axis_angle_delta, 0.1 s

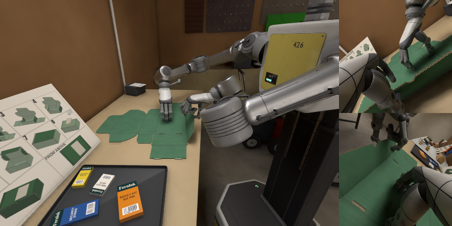R 521 -274 866, 1 3 -100, 15 99 3, 71, tips 12 8 134, 25 95 135, 6 95 134, -11 95 131. L 440 -149 908, 35 -8 -93, -91 22 -36, 15, tips 16 -29 123, 18 -73 123, 6 -47 80, -11 -43 72. Camera 636 527 1263, -14 -89 -43, -98 17 -4

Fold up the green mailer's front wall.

right position: -0.2 -0.2 -1.2; rotation: -0.83 0.55 -0.08 1.4; gripper: 6.9; thumb: 0.0 0.2 0.0; index: 0.0 -0.2 0.0; middle: 0.0 -0.1 0.1; ring: 0.0 0.0 0.0
left position: -0.2 0.1 -0.3; rotation: 0.63 0.65 0.42 0.1; gripper: 1.4; thumb: 0.0 0.0 -0.1; index: 0.0 0.0 0.0; middle: 0.0 0.0 0.1; ring: 0.0 0.0 0.0
